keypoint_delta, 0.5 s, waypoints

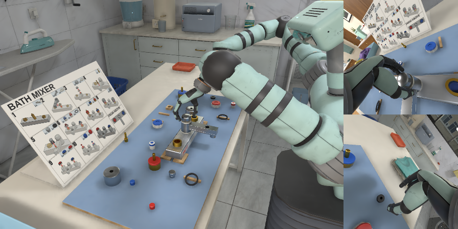R 194 476 1148, 0 100 0, 9 0 100, 33, tips 12 8 104, 12 70 106, 5 37 62. L 42 474 813, 0 100 1, 96 -1 29, 46, tips 13 -10 105, 20 -69 105, 6 -68 105. Base. Camera 587, -1 50 87, 100 3 0

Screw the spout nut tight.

R500500500500500504499500496t500500500i500500500m500500499 L501499501498501514501500483t500500500i500500500m500499500 B500500500
